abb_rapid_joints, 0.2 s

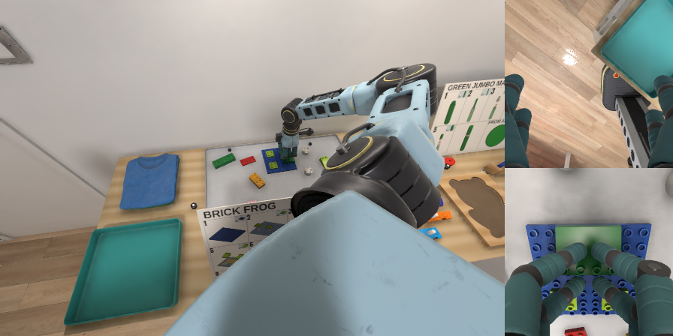R joints 29 87 -66 88 87 -54 -140, 342 -534 41, -1 -1 -100, -79 61 0, 3, tips 19 -9 131, 19 10 131, -19 11 131, -19 -11 131. L joints 78 64 -54 100 -91 115 -56, 456 342 370, 0 0 -100, 0 -100 0, 112, tips 19 66 131, 19 -66 131, -19 -66 131, -19 66 131. Torso joints 727. Base. Head -48 55. Camera 100 -53 676, 38 -43 -82, -74 -67 0
T_ROB_R: MoveAbsJ [29.4,86.8,-66.3,88.1,86.9,-53.5,-140.4], vmax, fine, tool0;
T_ROB_R: g_MoveTo 3.0;
T_ROB_R: Set_thumb [18.7,-9.2,131.5];
T_ROB_R: Set_index [18.6,10.0,131.4];
T_ROB_R: Set_middle [-18.6,10.7,131.0];
T_ROB_R: Set_ring [-18.6,-11.2,131.3];
T_ROB_L: MoveAbsJ [77.9,64.1,-54.4,100.1,-91.0,115.2,-55.9], vmax, fine, tool0;
T_ROB_L: g_MoveTo 111.7;
T_ROB_L: Set_thumb [18.6,66.1,131.0];
T_ROB_L: Set_index [18.6,-66.1,131.0];
T_ROB_L: Set_middle [-18.6,-66.1,131.0];
T_ROB_L: Set_ring [-18.6,66.1,131.0];
Set_torso [726.9];
Set_base [0.0,0.0,0.0];
Set_head [-48.0,54.9];

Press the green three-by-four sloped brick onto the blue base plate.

T_ROB_R: MoveAbsJ [29.5,87.8,-66.1,89.0,88.0,-53.5,-140.9], vmax, fine, tool0;
T_ROB_R: g_MoveTo 13.6;
T_ROB_R: Set_thumb [18.0,-13.4,133.3];
T_ROB_R: Set_index [18.6,15.8,133.9];
T_ROB_R: Set_middle [-18.6,10.8,130.9];
T_ROB_R: Set_ring [-18.6,-11.6,131.1];
T_ROB_L: MoveAbsJ [77.9,64.2,-54.4,100.2,-90.9,115.2,-55.8], vmax, fine, tool0;
Set_base [0.0,-0.2,0.0];
